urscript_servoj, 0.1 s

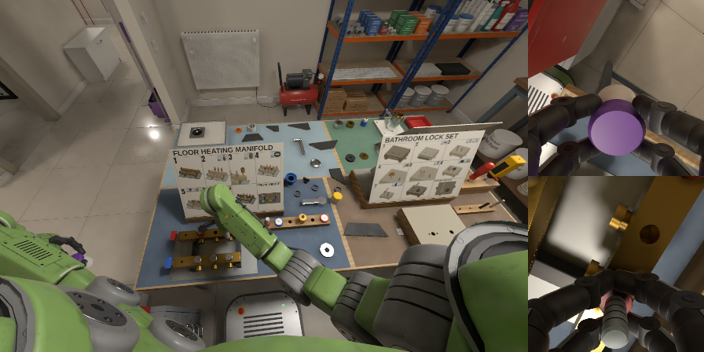R joints -44 3 28 72 133 131 148, 395 105 88, 0 0 -100, 88 47 0, 0, tips 19 -6 146, 18 3 145, -18 7 146, -18 -2 144. L joints 59 -17 81 43 127 138 -80, 300 558 200, 0 0 -100, 86 51 0, 21, tips 18 19 145, 18 -18 145, -18 -17 145, -18 18 145. Torso joints 848. Base. Head -6 54. Camera 105 -4 844, 58 -6 -81, -10 -99 0
servoj([-0.7627, 0.0595, 0.4945, 1.2580, 2.3163, 2.2786, 2.5900]) # right
rq_move(255) # right
set_thumb([0.019, -0.006, 0.146]) # right
set_index([0.018, 0.003, 0.145]) # right
set_middle([-0.018, 0.007, 0.146]) # right
set_ring([-0.018, -0.002, 0.144]) # right
servoj([1.0220, -0.2924, 1.4213, 0.7561, 2.2201, 2.4142, -1.4036]) # left
rq_move(212) # left
set_thumb([0.018, 0.019, 0.145]) # left
set_index([0.018, -0.018, 0.145]) # left
set_middle([-0.018, -0.017, 0.145]) # left
set_ring([-0.018, 0.018, 0.145]) # left
set_torso([0.848])
set_base([0.000, 0.000, 0.0000])
set_head([-0.1000, 0.9496])

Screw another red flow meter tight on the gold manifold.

servoj([-0.7620, 0.0580, 0.4937, 1.2596, 2.3157, 2.2787, 2.5956]) # right
rq_move(247) # right
set_thumb([0.019, -0.016, 0.147]) # right
set_index([0.018, 0.016, 0.147]) # right
set_middle([-0.018, 0.016, 0.147]) # right
set_ring([-0.018, -0.016, 0.147]) # right
servoj([1.0217, -0.2944, 1.4237, 0.7569, 2.2190, 2.4156, -1.4044]) # left
rq_move(242) # left
set_thumb([0.017, 0.003, 0.139]) # left
set_index([0.026, 0.007, 0.133]) # left
set_middle([-0.010, 0.006, 0.134]) # left
set_ring([-0.010, -0.007, 0.133]) # left
set_base([0.000, 0.000, -0.0002])
